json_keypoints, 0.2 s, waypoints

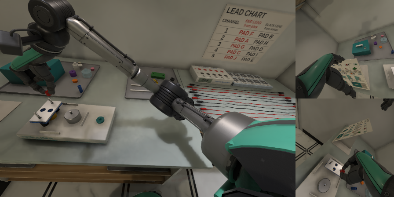R 535 71 972, -1 -1 -100, 49 87 -1, 2, tips 15 35 124, 16 59 126, 7 45 62, -10 43 56, -22 42 51. L 590 287 1180, -1 1 -100, -100 -1 1, 96, tips 15 12 123, 21 -106 124, 4 -106 125, -13 -107 122, -28 -104 102. Base. Head -31 33. Camera 171 -45 1219, 59 -43 -69, -50 -86 11
{"right": {"points": [535.8, 71.4, 1091.8, 529.5, 60.7, 971.9, 540.5, 80.4, 971.7], "thumb": [15.3, 34.6, 124.3], "index": [15.7, 58.8, 125.5], "middle": [6.9, 45.4, 62.4], "ring": [-9.9, 43.4, 55.8], "little": [-22.0, 42.1, 50.9]}, "left": {"points": [590.9, 286.8, 1299.6, 532.3, 287.1, 1179.9, 648.3, 287.8, 1179.3], "thumb": [15.1, 12.0, 123.1], "index": [21.1, -105.7, 124.2], "middle": [4.0, -106.2, 125.3], "ring": [-12.5, -106.9, 121.5], "little": [-28.1, -104.4, 102.2]}, "base": [0.0, 0.0, 0.000], "head": [-0.533, 0.579]}

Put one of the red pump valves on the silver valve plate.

{"right": {"points": [544.3, 109.7, 1064.3, 538.8, 101.0, 944.4, 549.1, 118.4, 944.3], "thumb": [16.2, 42.8, 121.9], "index": [16.8, 50.2, 122.4], "middle": [6.8, 45.4, 62.3], "ring": [-10.0, 43.6, 55.6], "little": [-21.7, 42.1, 51.0]}, "left": {"points": [591.1, 286.3, 1299.4, 532.5, 286.5, 1179.7, 648.5, 287.2, 1179.1]}}
